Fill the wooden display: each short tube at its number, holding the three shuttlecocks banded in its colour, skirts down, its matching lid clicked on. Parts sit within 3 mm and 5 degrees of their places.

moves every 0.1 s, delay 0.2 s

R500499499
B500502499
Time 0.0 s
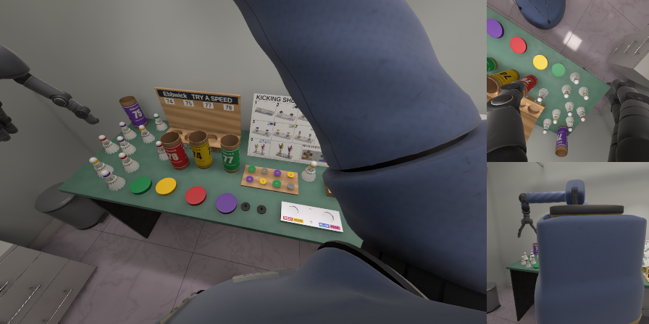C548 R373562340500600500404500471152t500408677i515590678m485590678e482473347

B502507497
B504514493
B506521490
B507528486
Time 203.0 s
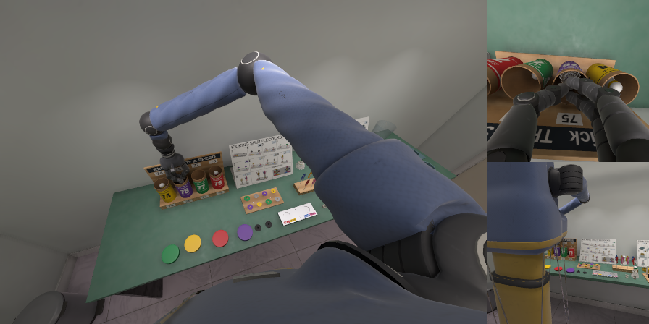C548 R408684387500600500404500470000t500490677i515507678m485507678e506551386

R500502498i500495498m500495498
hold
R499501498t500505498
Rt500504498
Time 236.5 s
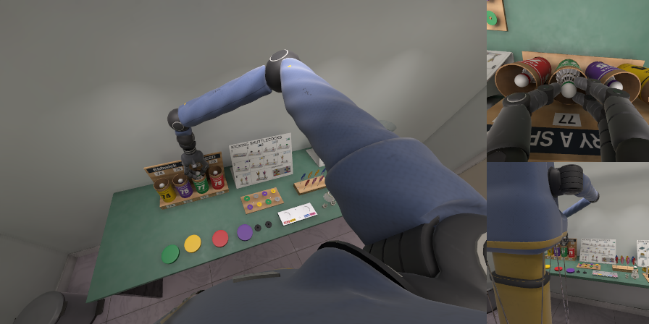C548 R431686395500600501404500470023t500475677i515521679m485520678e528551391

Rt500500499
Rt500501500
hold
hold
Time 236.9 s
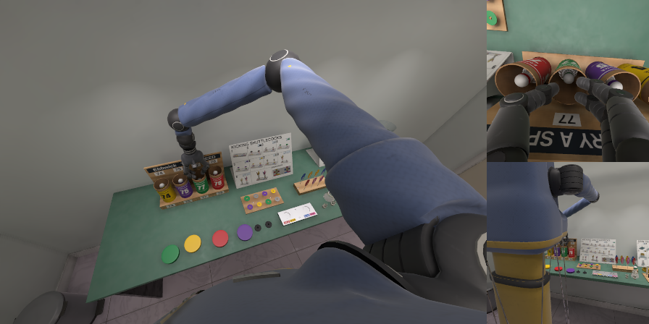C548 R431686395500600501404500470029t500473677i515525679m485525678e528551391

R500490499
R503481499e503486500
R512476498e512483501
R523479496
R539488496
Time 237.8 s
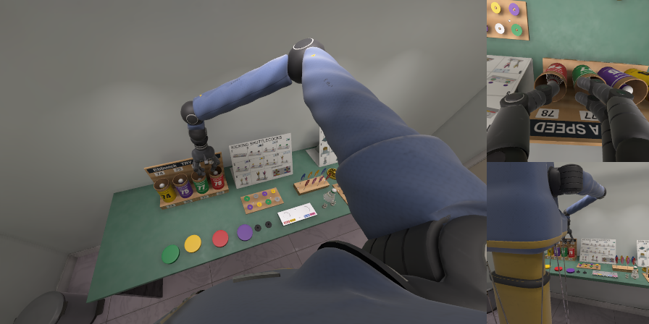C548 R452677394499600502404500471034t500471677i515528679m485527678e550542392

R555499496e552498495
R554501495499499499500e551500494
R553499495e550499492
R555500495500499499500e552499489
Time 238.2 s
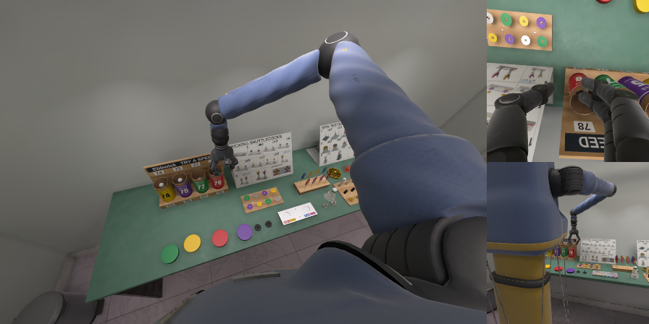C548 R478677392499600501405500470044t500466677i515532678m485533678e571541390

R556502495500499499500e552501487
R555499496e555500484
R554499496499499499500e552500483
R556502495499498499500e554502479
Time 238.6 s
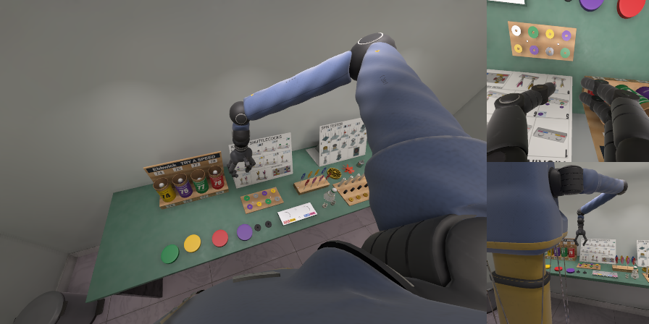C548 R501678391499600501405500469045t500466677i515533678m485533678e593539385

R555500497e553500477
R556502495500499499500e553503474
R555497497e552500472
R554500495500499499500e550503470
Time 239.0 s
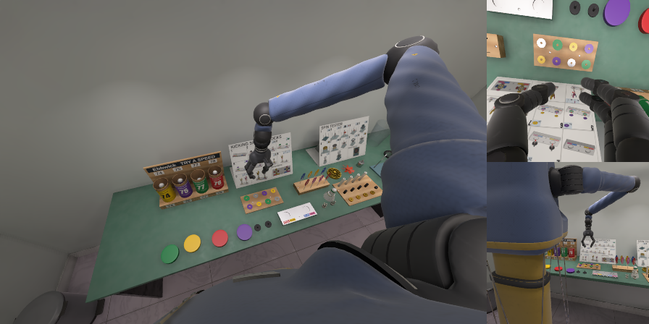C548 R522678389499600501406500467045t500465677i515533678m485533678e615540374

R554499496e550503467
R555501495500499499500e550506464
R555499495500498500500e551512459
R554500495e549518457
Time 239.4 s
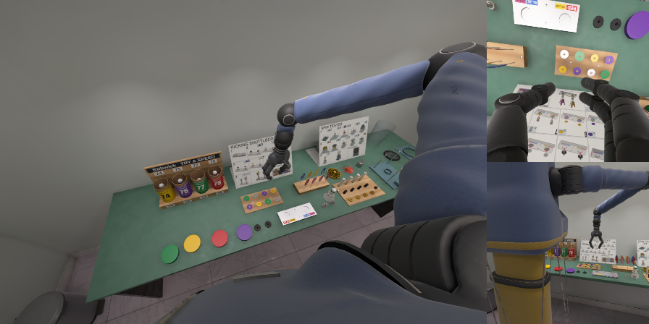C548 R547679388499600501406500465045t500465677i515533678m485533678e636541361

R555501495500499499500
R555501495500499499500
R555501495500499499500e540517453
R556499496500499499500
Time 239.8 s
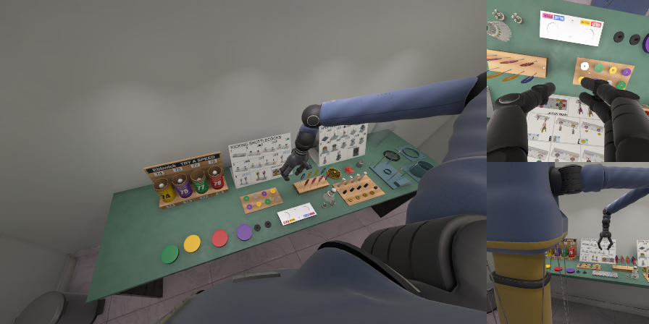C548 R571680386499600500407499463045t500465677i515533678m485533678e655547342

R557500495
R555499495
R556500494
R555499495
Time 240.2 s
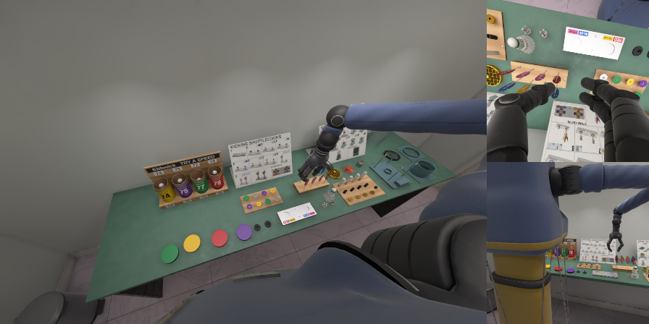C548 R591680384499600500407500462045t500465677i515533678m485533678e669552322

R554500495
R554505496
R551512496
R543521497
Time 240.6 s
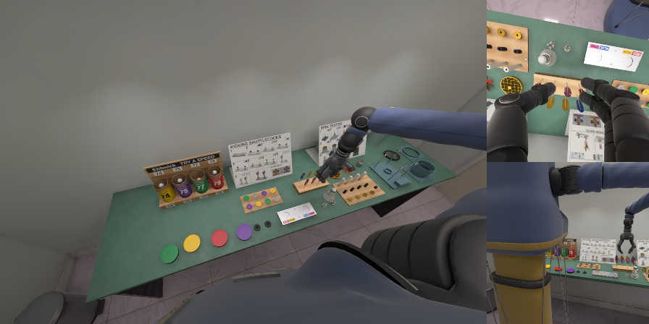C548 R614681383499600500407499462045t500465677i515533678m485533678e677556304

R534526498
R522528499
R512524499
R506520498
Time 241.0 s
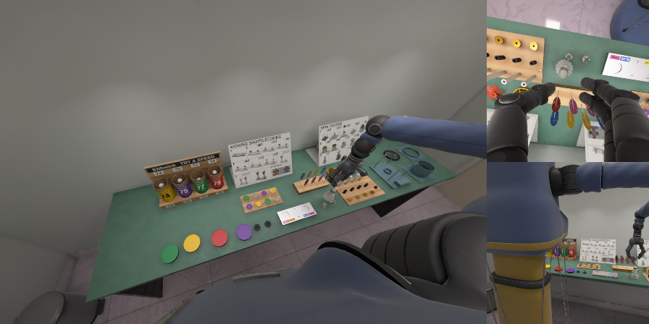C548 R630692382500600500407500462045t500465677i515533678m485533678e679558299

R504516498
R501508498
hold
hold
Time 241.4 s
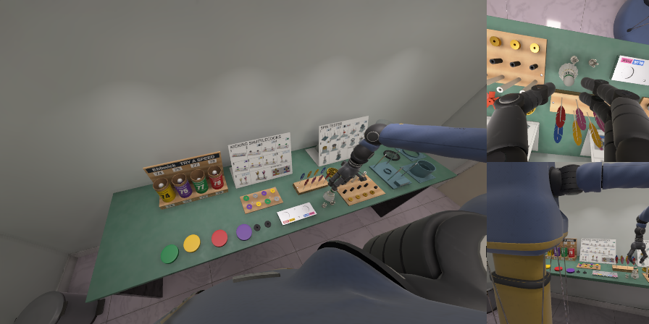C548 R632699382500600500407500462045t500465677i515533678m485533678e678558301

hold
hold
hold
R499504499
R499510500
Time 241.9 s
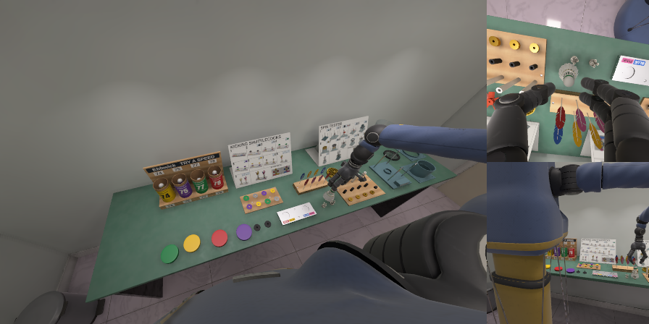C548 R632699382500600500407500463045t500465677i515533678m485533678e678558300

R499515500
R499517500
R500517499
R500514499
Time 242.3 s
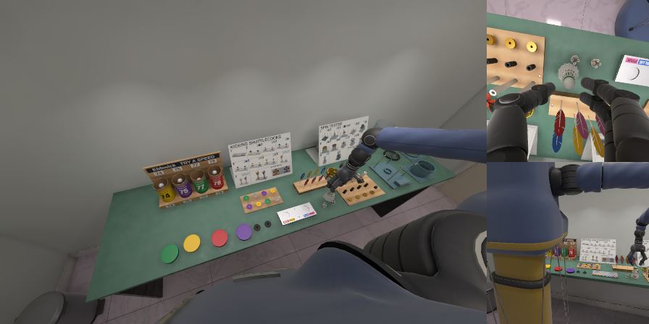C548 R632705382500600500407500463045t500465677i515533678m485533678e677558304

R499511499
R499509498
R499506499
R500504499
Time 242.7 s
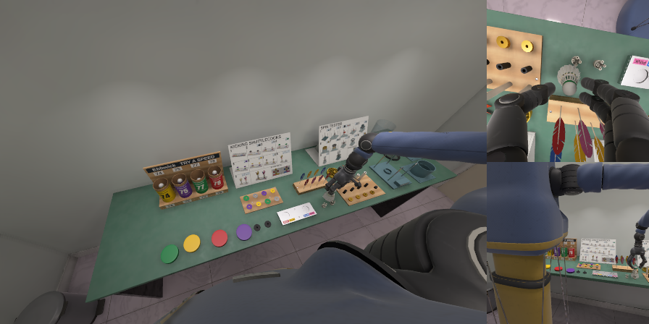C548 R632712383500600500407500463045t500465677i515533678m485533678e676559307

R500502499
hold
hold
hold
